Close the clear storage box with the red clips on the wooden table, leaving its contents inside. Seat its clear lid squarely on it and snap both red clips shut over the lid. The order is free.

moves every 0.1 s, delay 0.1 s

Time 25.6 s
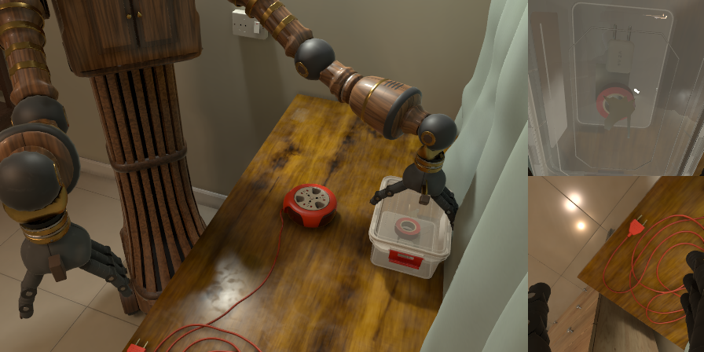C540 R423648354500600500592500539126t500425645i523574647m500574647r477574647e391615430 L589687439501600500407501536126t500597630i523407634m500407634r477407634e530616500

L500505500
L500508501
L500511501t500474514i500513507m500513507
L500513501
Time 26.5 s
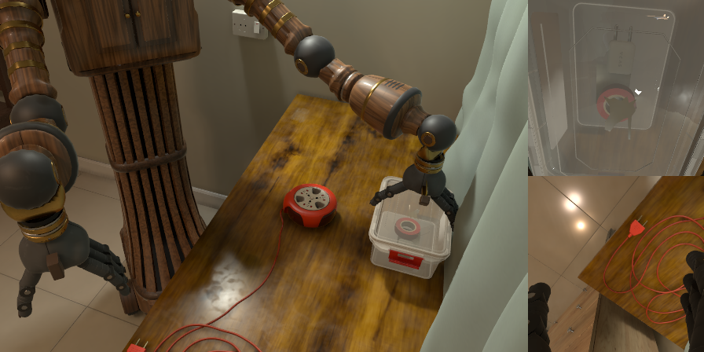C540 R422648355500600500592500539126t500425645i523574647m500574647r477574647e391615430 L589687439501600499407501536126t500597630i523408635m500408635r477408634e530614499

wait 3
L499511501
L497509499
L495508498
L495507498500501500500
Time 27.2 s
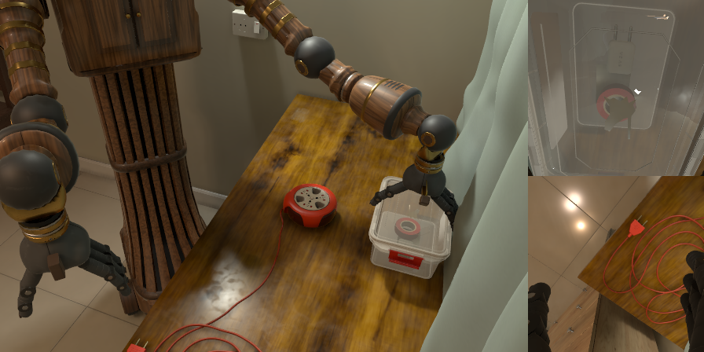C540 R423648355500600500592500539126t500425645i523574647m500574647r477574647e391615430 L589687439501600499407501536126t500597630i523408635m500408635r477408634e530615500

hold
hold
hold
R501502500 L497507499
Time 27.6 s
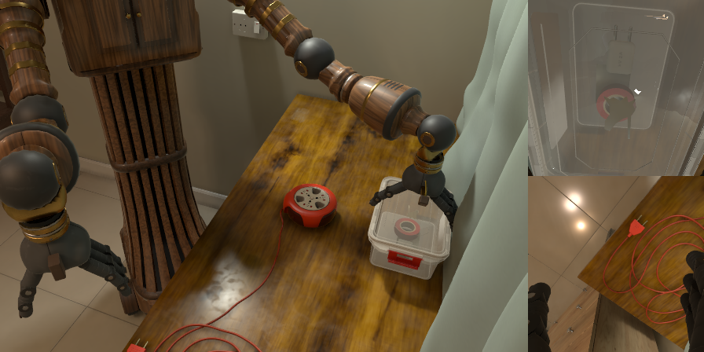C540 R423648355500600500592500539126t500425645i523574647m500574647r477574647e391615430 L589687438501600499407501536126t500597630i523408635m500408635r477408634e530616500

R501504500e500504500 Le498507501
R501507499e500508500 Le498512502
R500510499e500510500 Le499515503
R500512499e500512500 Le499517503
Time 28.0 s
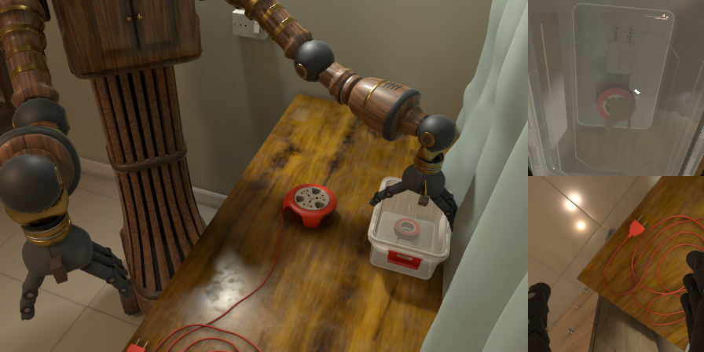C540 R423651355500600500592500539126t500425645i523574647m500574647r477574647e391618430 L589687438501600499407501536126t500597630i523408635m500408635r477408634e530619500

R501514499e500514500 Le499519504
R501516499e500516500 Le500521504
R501518499e500518500 Le500522503
R501520499e500520500 Le500522503
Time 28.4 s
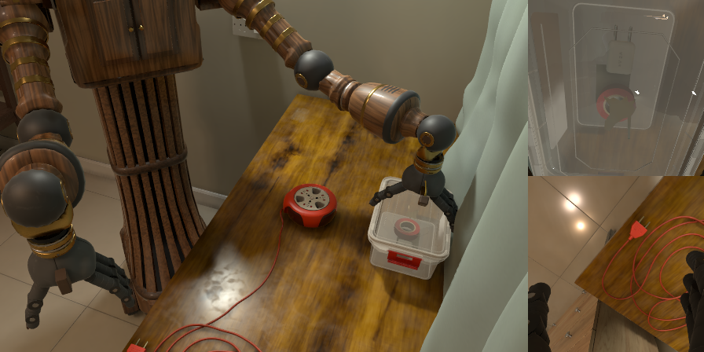C540 R423658355500600500592500539126t500425645i523574647m500574647r477574647e391625430 L589687438501600499407501536126t500597630i523408635m500407634r477408634e531626502

R501520499e500520500 Le500522503
R501521499e500520500 Le500521502
R501521500e500520500 Le500521502
R500521500e500521501 Le501520501
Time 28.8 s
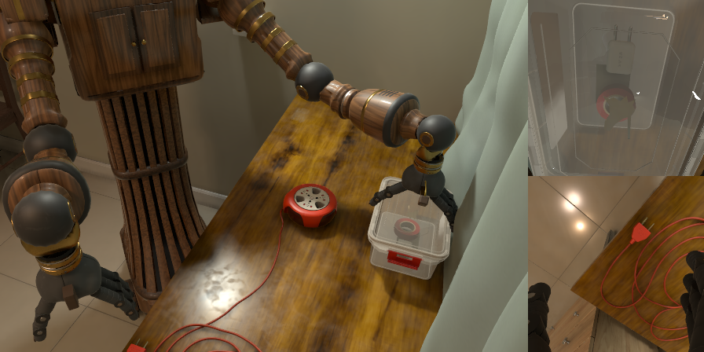C540 R423667355500600500592500539126t500425645i523574647m500574647r477574647e391634430 L589687438501600499407501536126t500597630i523407634m500407634r477408634e532635503

R500521499e500520500 Le501520501
R501520499e500520500 Le501520501
R501518499e500520500 Le501520500
R501517499e500519499 Le501519500
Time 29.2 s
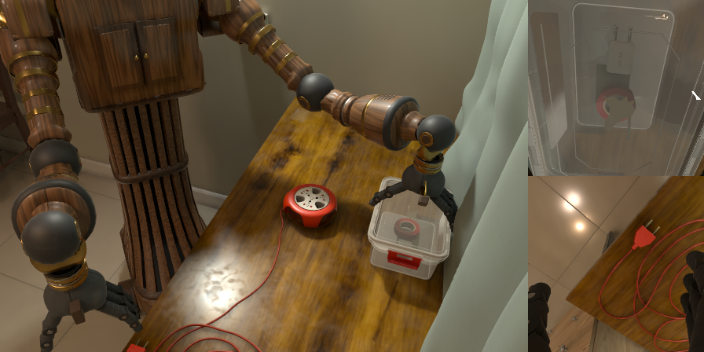C540 R423676355500600500592500539126t500425645i523574647m500574647r477574647e391643430 L589687438501600499407501536126t500597630i523407634m500407634r477408634e533642503

R500515499e500516500 Le500517500
R500513500e500513500 Le500514500
R501511500e500511500 Le499511500
R501509500e500508500 L498508499
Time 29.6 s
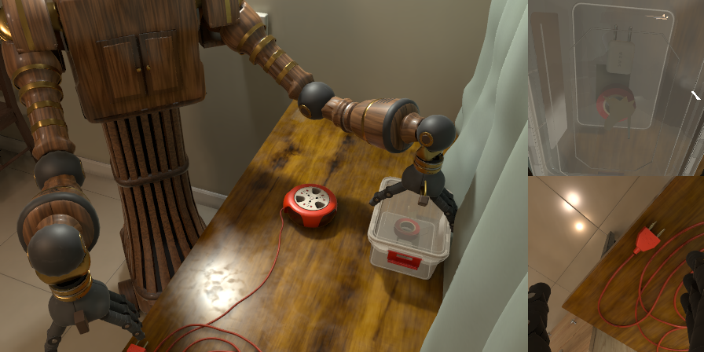C540 R423682355500600500592500539126t500425645i523574647m500574647r477574647e391649430 L589687438501600499407501536126t500597630i523407634m500407634r477407634e534647502

R501505500e500505500
R500503499
hold
hold
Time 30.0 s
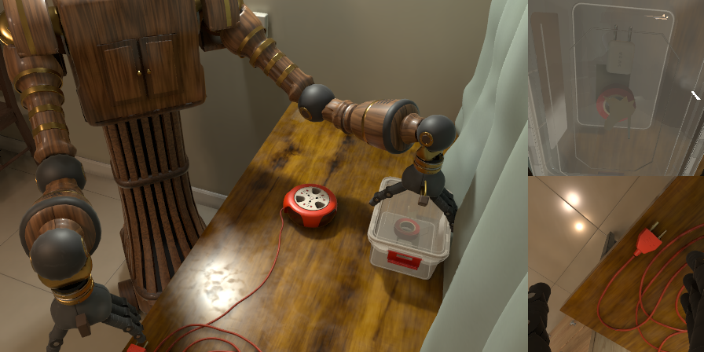C540 R423683355500600500592500539126t500425645i523574647m500574647r477574647e391651430 L589687438501600499407501536126t500597630i523407634m500407634r477408634e534648502

hold
R508503500500500497500t500506500i500494500m500494500r500494500 L490506493
R517505501500499492500t500512500i500488500m500488500r500488500 L482504486500502500500
R529508502500499486500 L473503479500503499500
R539510503500499482500t500509499i500490499m500490499r500490499 L467502474500503499500
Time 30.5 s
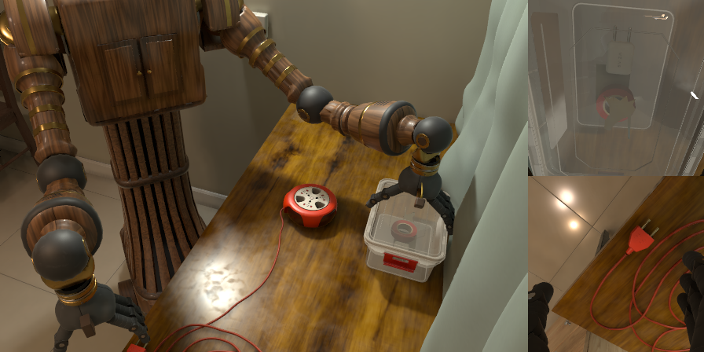C540 R428685355509600500591492540115t500432646i523565647m500565647r477565647e391652431 L584687435501600499407501538126t500597630i523408635m500407635r477408634e530649499

R545510505500500478500t500507499i500489499m500489499r500489499 L464502471500503500500
R547507507500501476500t500506500i500489500m500489500r500489500 L463502470500504500500
R546503508501502475500t500506500i500488500m500488500r500488500 L462502470500504499500
R545501508503504475500t500507500i500494500m500494500r500494500 L462502470500504499500
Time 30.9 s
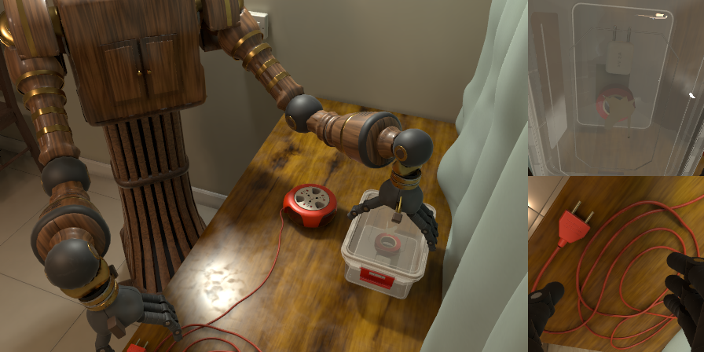C540 R452688358545589501582458539092t500441645i523551647m500551647r477551647e392656434 L566687420501600500410501543126t500597630i523408635m500407635r477408634e521651490

R544498508504505474500t500508500i500495500m500495500r500495500 L462502469500504500500
R543495508505506474500t500509500i500496500m500496500r500496500 L462502469500503500500
R537492507507508475500t500510499i500496500m500496500r500496500 L461502470500503499500
R532491505508508476500t500506500i500495500m500495500r500495500 L461502470499504499500
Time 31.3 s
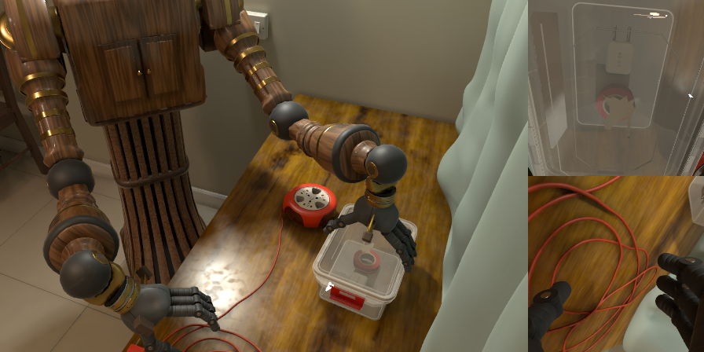C540 R471685362575566501563427527078t500450645i523545646m500545646r477545646e392660438 L550687407501600500412501548126t500597630i523407635m500407635r477408634e511649481

R527491503508509477500t500501500i500498500m500498500r500498500 L460502469499504500500
R523490501509510478500t500502500 L460502467500504500500
R519490500509509480500t500507500i500496500m500496500r500496500 L462502470500504499500
R515491499509509482500t500519498i500490499m500490499r500490499 L466502473499504499500
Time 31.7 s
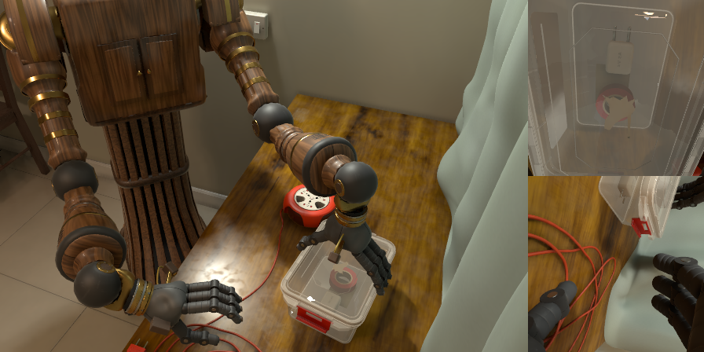C540 R481681362591541497541410510073t500452645i523543646m500543646r477543646e392664442 L535687395501600500415500553126t500596630i523407635m500407635r477408634e501643472

R511494499507507486500t500501500i500501500m500501500r500501500 L473502478
R507495500505505491500t500497500 L479502483500502500500
R503498500502502495500 L485502488
L490502493499501499500
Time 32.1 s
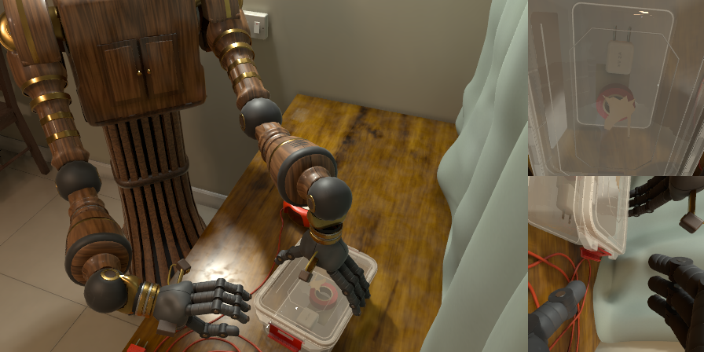C540 R485678362597525492525403498067t500457645i523542646m500542646r477542646e392666444 L525687387500600500417500556126t500596631i523407635m500407635r477408634e496636467

R500500499500500500500 L495502497
R500500500
hold
hold
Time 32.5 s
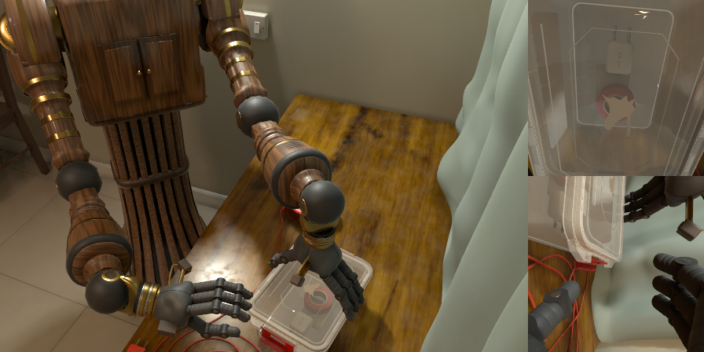C540 R485678362597524492524403498071t500455645i523544646m500544646r477544646e392665444 L523687385500600499418501557126t500596630i523407635m500407635r477408634e495636466

L500500500500500500500
hold
hold
hold
L500499500
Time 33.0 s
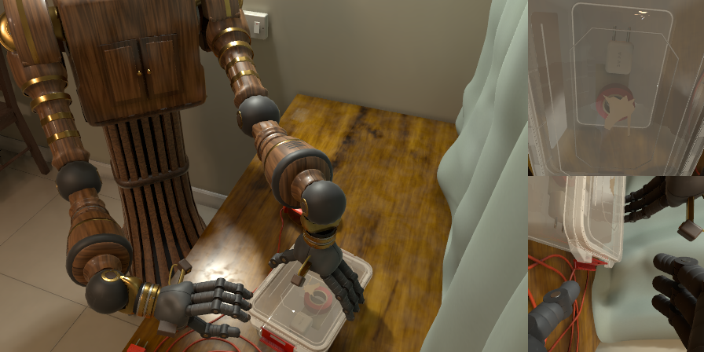C540 R485678362597524492524403498071t500455645i523544646m500544646r477544646e392666444 L523687385500600500418500557126t500596631i523408635m500408635r477408634e496636466

hold
L500500500
Lt500477512r500512506
Lt500480511i500509505m500509505r500510505
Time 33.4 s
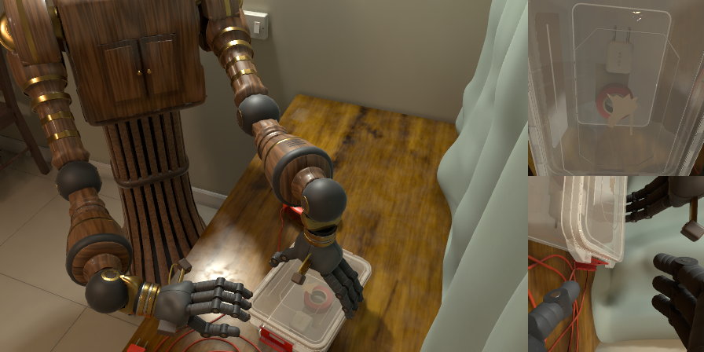C540 R485678362597524492524403498071t500455645i523544646m500544646r477544646e392665444 L523685385499600500418500557126t500590635i523412637m500412637r477413637e496634466

Lt500482509i500508504m500509504r500509505
L499509501500500499500t500482509i500509504m500509504
Lt500483509i500508504m500508504
L499509501t500493504i500500501m500500501r500500501
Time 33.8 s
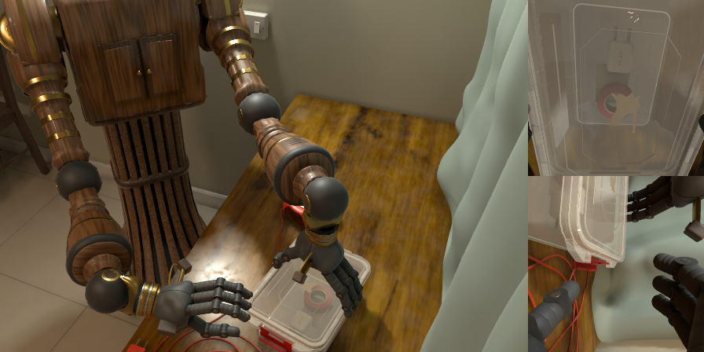C540 R485678362597524492524403498071t500455645i523544646m500544646r477544646e392665444 L523684385499600500418499557126t500588636i523414638m500414638r477413638e496634466

Lt500507495i500490495m500490495r500490495
Lt500514489i500488493m500485491r500488493
Lt500515488i500486491m500486491r500486491
Lt500512489i500491494m500492494r500492494
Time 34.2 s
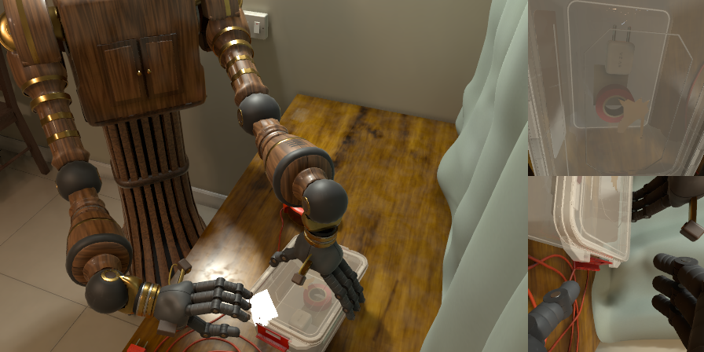C540 R485678362597524492524403498071t500455645i523544646m500544646r477544646e392666444 L523687386499600501417499556126t500599628i523402632m500400631r477402632e496635466

Lt500509492
Lt500503497
Lt500501499
L500498499i500501500
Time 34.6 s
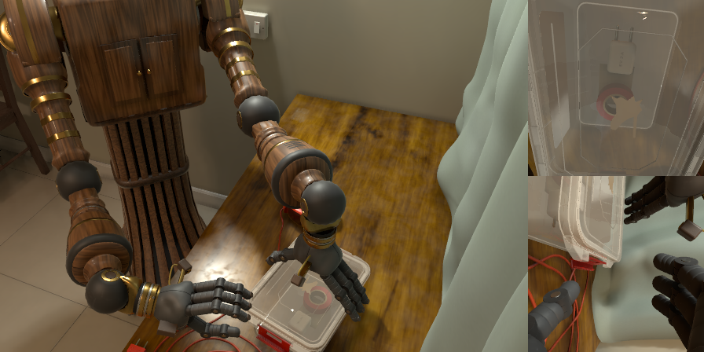C540 R485678362597524492524403498071t500455645i523544646m500544646r477544646e392666444 L523687386500600500418500557126t500602625i523397628m500398629r477399629e495636466

L500494499t500500499
L499488500500500499500
L499485501499500499500t500499501i500501500m500501500r500501500
L499487503498500498500t500496504i500502502m500503503r500503503
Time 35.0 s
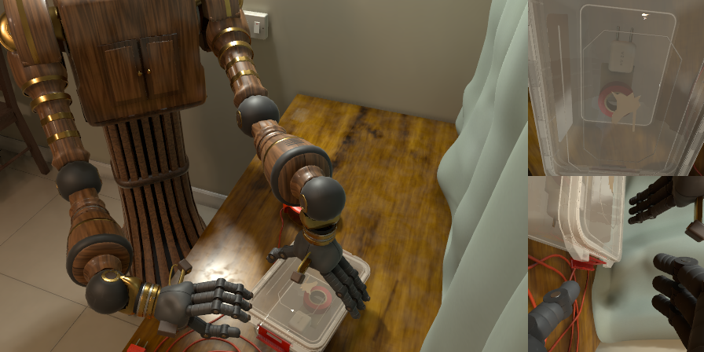C540 R485678362597524492524403498071t500455645i523544646m500544646r477544646e392665444 L523683385501600499418501557126t500601625i523399630m500399629r477399630e495636466

L499489506497501497500i500505503m500505503r500505503
L498489509496502496500t500496504i500505503m500505503
L498487511495502495500t500496504r500504502
L498486513494502494500t500496504i500504502m500504502r500504502
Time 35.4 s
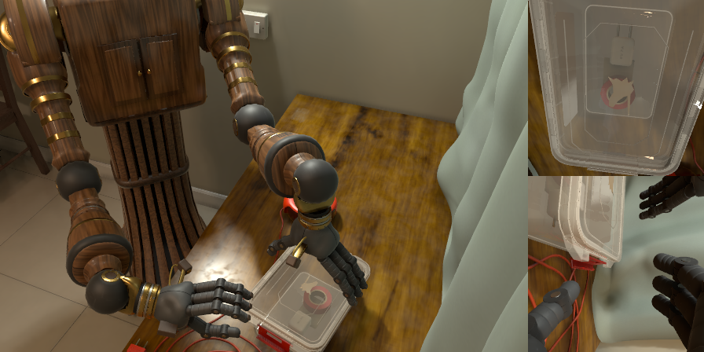C540 R485678362597524492524403498071t500455645i523544646m500544646r477544646e392665444 L522677389507599492419510558126t500598629i523405633m500405633r477404633e492646470

L499486515493503493500t500495504i500505503m500505503r500505503
L500488516492504493500t500494505i500505503m500505503r500505503
L501489516491505493500t500495503i500502501m500502501r500502501
L503491516491506493500t500499501i500502501m500502501r500502501
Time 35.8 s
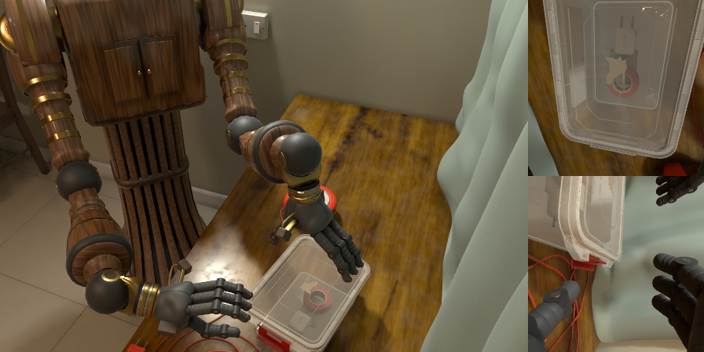C540 R485678362597524492524403498071t500455645i523544646m500544646r477544646e392665444 L523671396518596477426529561126t500592634i523409636m500409636r477409636e486658477

L504493517492507493500t500495504i500505504m500505504r500505504
L504493519492507492500t500497503
L504494520491508492500t500495504r500505504
L504494520490508492500t500494504i500506504m500506504r500506504
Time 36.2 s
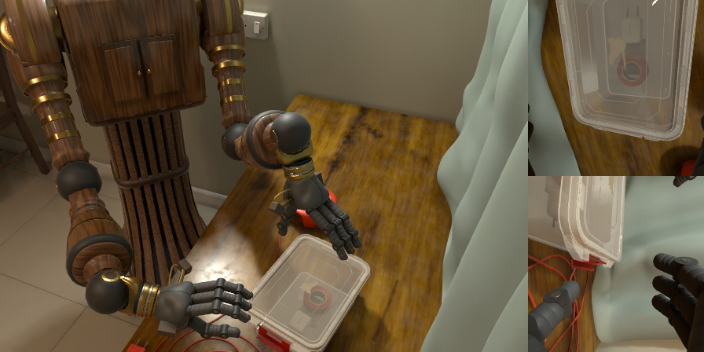C540 R485678362597524492524403498071t500455645i523544646m500544646r477544646e392665444 L525668403525590464436543564126t500589637i523414639m500413639r477413639e483668487

L504495520490507493500t500494504i500504502m500504502r500504502
L504496520491507493500t500498501i500502501m500502501r500502501
L504497520491507493500t500494503i500505503m500505503r500505503
L504497521491507493500t500495504
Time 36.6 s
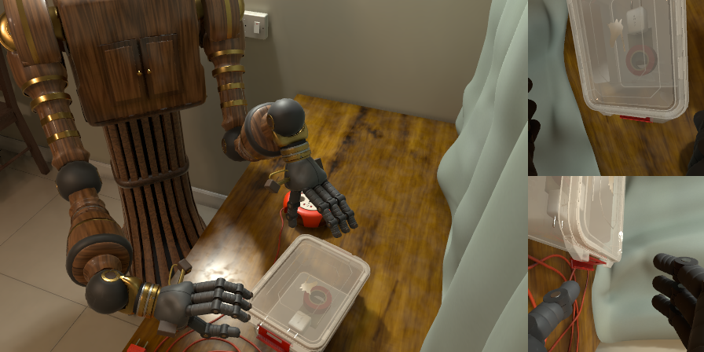C540 R485678362597524492524403498071t500455645i523544646m500544646r477544646e392665444 L526666412529580448449559562126t500584640i523417641m500417641r477418641e483678500

L504498522491507493500t500496503
L504501519490507493500t500495503i500504503m500504503r500504503
L503504515489506493500t500491503i500504503m500504503r500504503
L501507512489504493500t500493503i500505503m500505503r500505503
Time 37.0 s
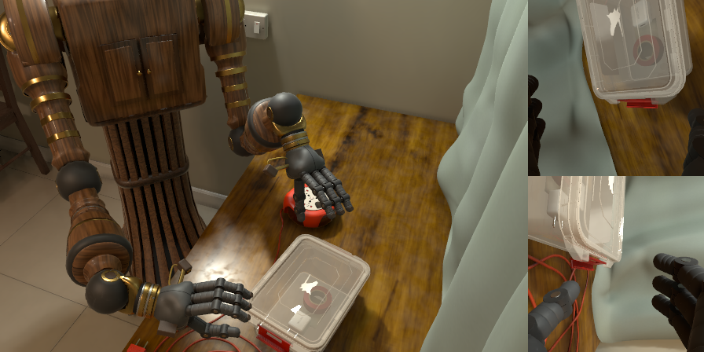C540 R485678362597524492524403498071t500455645i523544646m500544646r477544646e392665444 L528666420531567433463574557126t500579643i523422645m500422645r477422645e487685517

L501509509489503493500t500497502i500507502m500507502r500507502
L501510508489503493500t500496501i500504501m500504501r500504501
L501511508488503493500t500496502i500506502m500506502r500506502
L502512508488503493500t500498500i500504500m500504500r500503500
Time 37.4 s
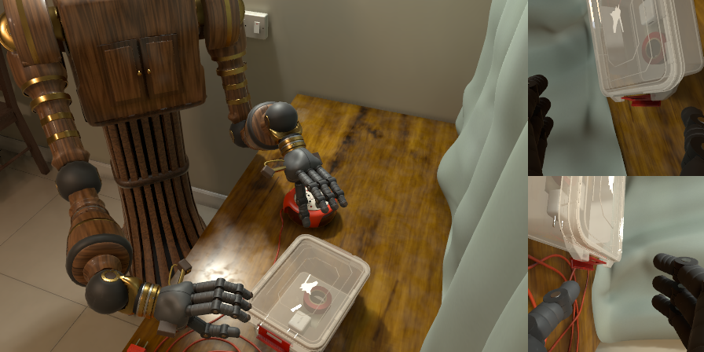C540 R485678362597524492524403498071t500455645i523544646m500544646r477544646e392665444 L529670423534551421474586544126t500573646i523428647m500428647r477429647e485689536

L502513508488503493500t500494499r500504499
R501502500 L502513508488503494500t500497499i500502499m500502499r500502499
R502505500500500499500 L503512507489502494500t500492499i500503499m500503499r500503499
R504508500500500498500 L503512505490500494500t500498499i500503499m500503499r500504499
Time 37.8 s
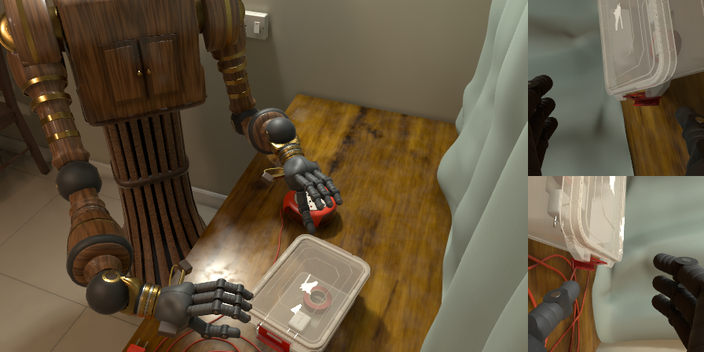C540 R486679362597524492524403498071t500455645i523544646m500544646r477544646e392665444 L530676426535533412484594529117t500568645i523433647m500433647r477433647e485690553

R505510499500501497500 L503513502491497494500t500492500i500504500m500504500r500504500
R505512499500501497500 L502514498493494495500t500498500i500505500m500505500r500505500
R505513499499500497500 L502513496495491496500t500492500i500505500m500505500r500505500
R505512499499500497500 L502512495496490497500t500499500i500505500m500505500r500505500
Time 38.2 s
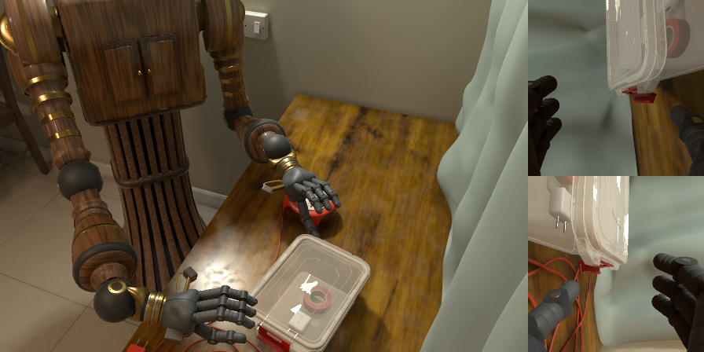C540 R488684361598519491519402498071t500455645i523544646m500544646r477544646e393664443 L531682426545520413490598518106t500563645i523439647m500439647r477439647e475691554

R505510499500500497500 L502510495497491498500t500493500i500505500m500505500r500505500
R504507499500500498500 L501508496498493498500t500494500i500505500m500505500r500505500
R502505500500500499500 L501506498498495499500t500498500i500505500m500505500r500505500
Lt500499500i500504500m500504500
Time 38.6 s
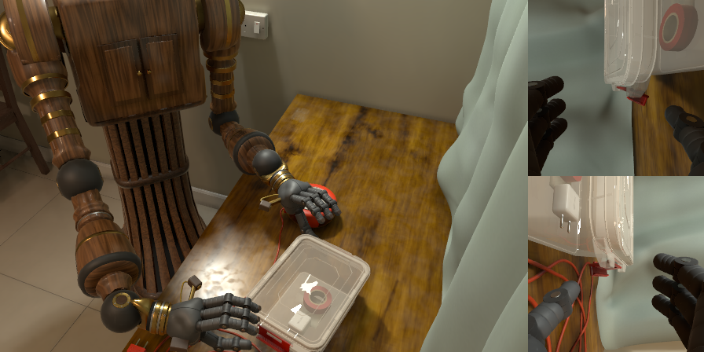C540 R490688361598516491516401498071t500455645i523544646m500544646r477544646e394662441 L532686424554516418491599513095t500557645i523444647m500444647r477445646e467691550

L500500500t500499500
Lt500498499
Lt500498500i500502500m500502500r500503500
R501500500 L500500499t500498500i500501500m500501500r500501500
R504499501 L501501496t500496500i500503500m500503500r500503500
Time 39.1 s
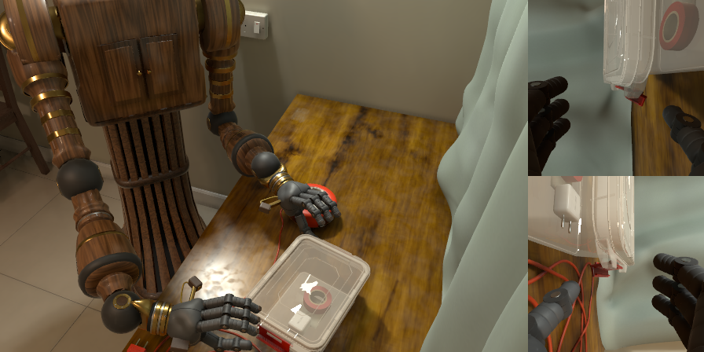C540 R490688361598516491516401498071t500455645i523544646m500544646r477544646e395661441 L532686424555516418491599513091t500556645i523447647m500447647r477447646e466691549

R509498502 L503501492t500499500i500501500m500501500r500501500
R514499503500501500500 L506502487501500499500t500497500i500502500m500502500r500502500
R518500503 L507502483501501499500t500490500i500506500m500506500r500507500
R519500503500501500500 L508501481t500496500i500504500m500504500r500504500
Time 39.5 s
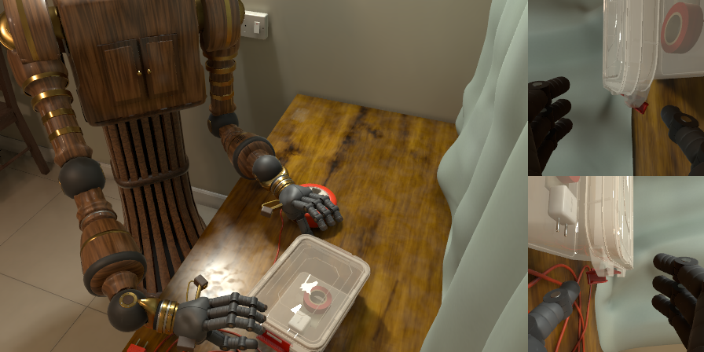C540 R495688362598516490516401498071t500455645i523544646m500544646r477544646e398659441 L534687420555516418492599514087t500554645i523449647m500449647r477449646e469691544

R518497502 L508500482t500497500i500505500m500505500r500505500
R512496500 L507498489t500499500i500503500m500503500
R505494497t500501500i500499500m500499500r500499500 L507497496i500505500m500505500r500504500
R499495494 L506496503t500498500
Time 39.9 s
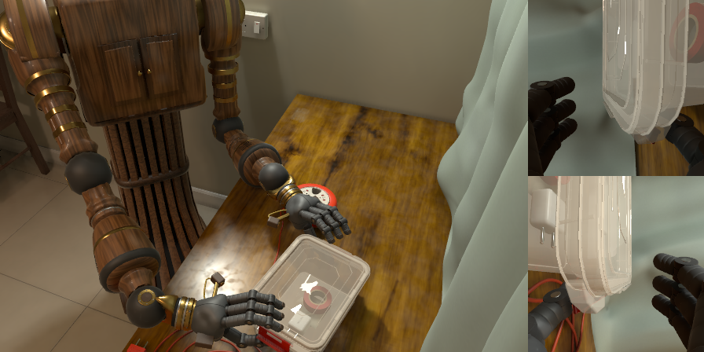C540 R501687362598516490516401498071t500455645i523544646m500544646r477544646e402655439 L537686413554516417492599514078t500549645i523454646m500454646r477454646e473691539

R496494492498500500500 L506495506501501499500t500496500i500505500m500505500r500505500
R495494492496500501500t500508500i500496500m500496500r500496500 L505495507503501497500
R496495494494499502500t500516499i500492500m500492500r500492500 L505494506505501495500t500496500i500502500m500502500r500502500
R498493496490498503500t500527495i500487499m500487499r500487499 L503493504507502493500t500486499i500506500m500506500r500506500
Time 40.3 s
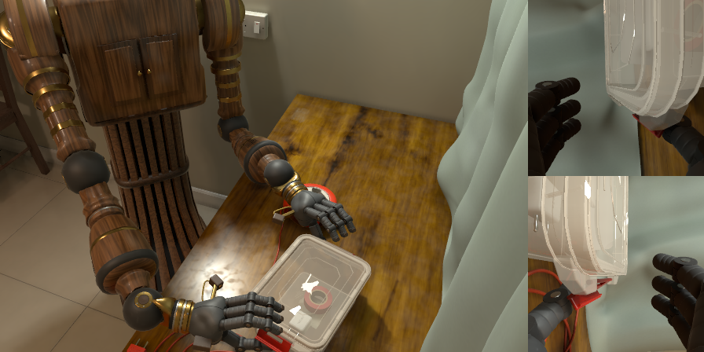C540 R500685359598516489517401502067t500457645i523542646m500542646r477542646e401652436 L540685415554517417495598517071t500548645i523459646m500459646r477458646e477691542

R499492499487497505500t500526494i500487499m500487499r500487499 L501493502510503490500t500483498i500507499m500507499r500507499
R500494502485497506500t500497500i500499500m500499500r500499500 L500494500511503489500t500476496i500511499m500511499r500511499
R501495503483497506500t500491503i500500501m500500501r500500501 L499495498512504488500t500477495i500515498m500515498r500515498
R502496503482496506500i500502501m500502501r500502501 L498496496514504486500t500480495i500515498m500515498r500515498
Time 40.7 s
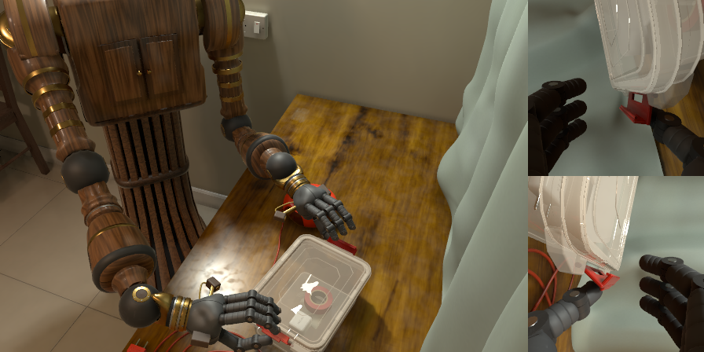C540 R500682359597522490524406524039t500475642i523532646m500532646r477532646e401654438 L541682416553521418511594532045t500530643i523467646m500467646r477467646e478691540

R503497504481495507500t500497501i500497500m500497500r500497500 L497496495515505485500t500505502i500501501m500501501r500501501
R503498505479494507500i500497500m500497500r500497500 L496498495516506485500t500511504
R502499505479494506500t500504500i500495500m500495500r500495500 L497499496515506485500t500511504i500496502m500496502r500496502
R502500504481494506500t500505500i500498500m500498500r500498500 L497500497514506486500t500504502r500500501
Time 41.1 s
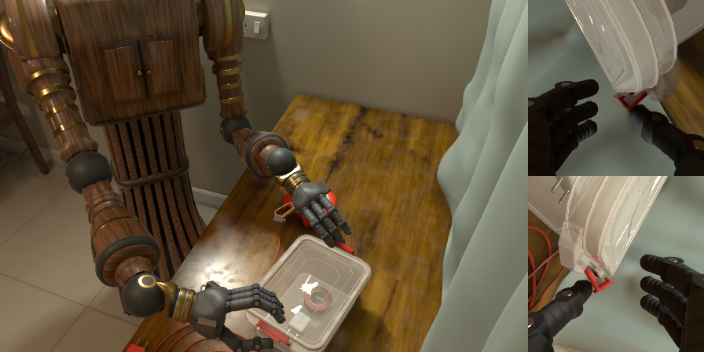C540 R501681360595528490529421553044t500468645i523531647m500531647r477531647e402656440 L539681414552529419535579550038t500527644i523472646m500472646r477472646e477690536

R502501503481493506500t500501500 L498501497514506486500i500500501r500500501
R502502502481493507500t500503500i500498500m500498500r500498500 L499501497514507485500t500492498i500504499m500504499r500503499
R501502502482494507500t500513497i500492499m500492499r500492499 L499502498514507486500t500499500i500501500m500501500r500501500
R502500503485494505500t500503500i500496500m500496500r500496500 L498501498512506489500t500491498i500505499m500505499r500506499
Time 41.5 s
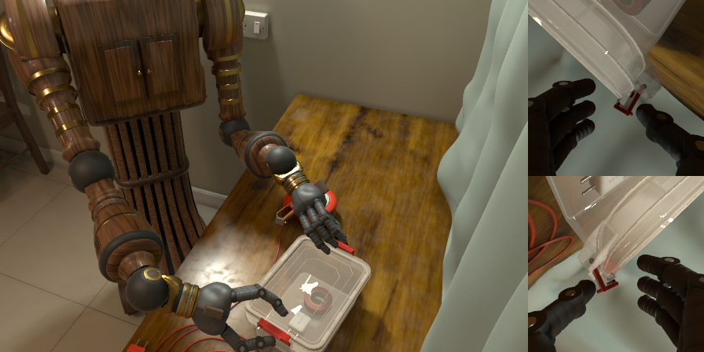C540 R502682361593535490529443577039t500471645i523528647m500528647r477528647e403656441 L538682412551534421556557561036t500527644i523473647m500473646r477473646e477690533

R502500504489495503500t500509498i500495499m500495499r500495499 L497500497508504492500t500501500i500499500m500499500r500499500
R503501505494498502500t500499501i500498500m500501501r500501501 L497501497505502496500t500494499i500504500m500503500r500503500
R504503506498499501500m500501500r500501500 L497503496502501499500t500488497i500507499m500505499r500504499
R505504507 L496503494t500486496r500505499
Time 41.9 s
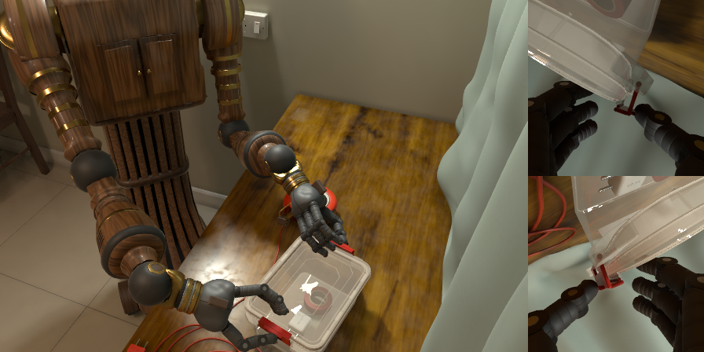C540 R502682362592537489528456585034t500472645i523526647m500524646r477524646e404656442 L537682412551537422564544563034t500527645i523473646m500475646r477475646e476690531

R506504508i500498500m500501500r500501500 L496504493t500500501i500501500m500499500r500499500
R507504508t500505499i500497500 L495504492501500500500t500501501m500497501
R508504508t500508498 L495505491r500497501
R508504508t500511498 L496504492i500499501
